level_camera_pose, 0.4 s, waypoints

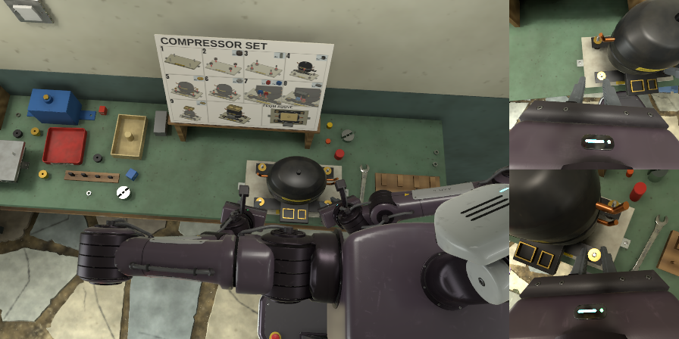R 217 1271 326, -18 87 46, 93 0 37, 24. L -14 1209 308, 13 82 56, 97 0 -23, 32. Base. Camera 1339, 0 95 32, 100 0 0
R554818331482587546593500537024 L497802327513582556597500477032 B500500500

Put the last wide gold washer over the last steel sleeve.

R554819331482587546593500537022
